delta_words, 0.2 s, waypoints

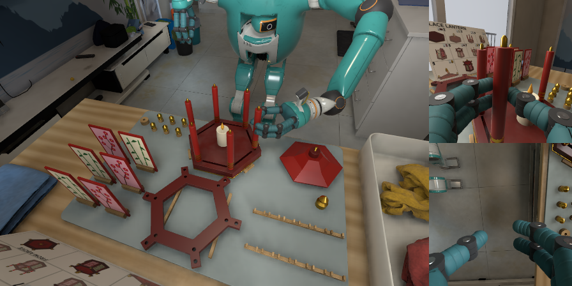R -111 308 782, 1 100 0, -34 0 -94, 30, tips 0 -24 145, 12 22 147, -12 23 146. L 90 416 436, -95 0 -32, -32 -2 95, 11, tips 0 14 144, 12 -14 146, -12 -14 146. Base. Camera 1340, -5 74 67, 100 7 0

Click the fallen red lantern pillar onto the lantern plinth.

R open 1t500500500i500500500m500500500 L down 1 close 10t500475486i500520491m500520490 B500500500
